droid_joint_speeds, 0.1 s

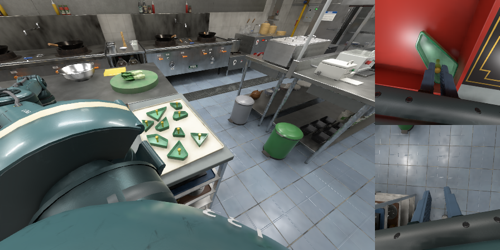R joints 108 55 -100 119 -100 79 -115, 476 -212 1018, 42 0 -91, 0 -100 0, 25. L joints 99 115 -107 28 93 -90 -15, -74 790 879, -5 -12 -99, 95 -31 -1, 12. Torso joints 372. Base. Head 50 42. Camera 83 64 1306, 48 57 -67, 77 -64 0

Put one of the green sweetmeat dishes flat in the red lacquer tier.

[0.00, 0.01, 0.00, 0.00, 0.00, 0.00, 0.00, 0.77, -0.07, 0.09, 0.06, 0.20, -0.02, 0.04, 0.10, 0.76, 0.000, 0.000, 0.000, 0.00, 0.00, 0.00]
